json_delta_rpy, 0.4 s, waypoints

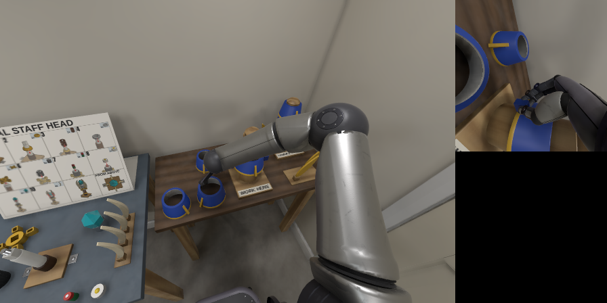R 545 -141 109, 5 -50 -87, 100 7 2, 6, tips 13 28 104, 20 47 105, 6 47 105, -8 36 47. Base. Head -15 46. Camera 129 -22 628, 67 -18 -72, -26 -97 0

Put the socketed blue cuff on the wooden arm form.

{"arm": {"position": {"x": -1.4, "y": -0.6, "z": -9.1}, "rotation": {"roll": -1.7, "pitch": 0.1, "yaw": 0.0}, "grip": 0.00, "thumb": {"thumb_x": 6.2, "thumb_y": 38.1, "thumb_z": -23.1}, "index": {"index_x": -4.3, "index_y": -20.8, "index_z": -10.8}, "middle": {"middle_x": -2.5, "middle_y": -18.6, "middle_z": -11.9}, "ring": {"ring_x": 0.0, "ring_y": 0.0, "ring_z": -0.1}}}
